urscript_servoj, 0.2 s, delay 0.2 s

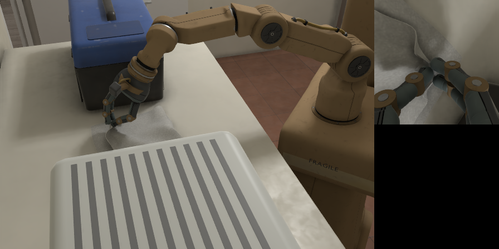R joints 49 58 39 -15 57 20, 419 -416 38, 37 -42 -83, 1 -89 46, 0, tips 0 -10 123, 10 1 124, -10 2 123. Torso joints 288. Camera 963 106 567, -69 -41 -60, -50 86 -2
servoj([0.8598, 1.0130, 0.6840, -0.2639, 0.9969, 0.3445])
rq_move(255)
set_thumb([0.000, -0.010, 0.123])
set_index([0.010, 0.001, 0.124])
set_middle([-0.010, 0.002, 0.123])
set_torso([0.288])

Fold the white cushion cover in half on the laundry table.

servoj([0.8591, 0.9634, 0.7504, -0.2597, 0.9757, 0.3532])
set_thumb([0.000, 0.000, 0.118])
set_index([0.010, -0.008, 0.120])
set_middle([-0.010, -0.004, 0.120])
